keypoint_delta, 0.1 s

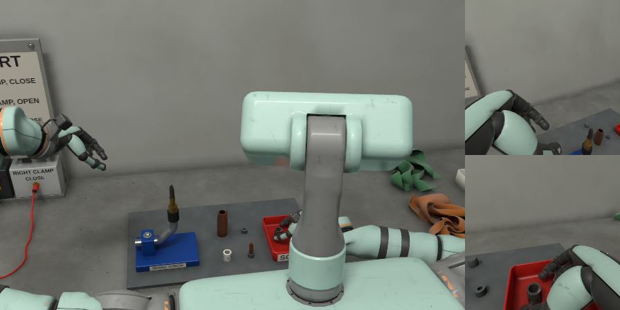R 125 774 914, -70 66 28, 35 -2 93, 26, tips 13 13 104, 13 66 105, 5 37 61. L -242 504 793, 66 74 10, 15 -1 -99, 11, tips 13 -22 104, 13 -55 104, 5 -36 62. Base. Camera 805, 1 52 85, 100 -1 0

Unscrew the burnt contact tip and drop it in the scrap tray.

R500500500499500496502500504t500500500i500500500m500500501 L500500500501500496500500504t500502501i499496502m500500501 B500500500
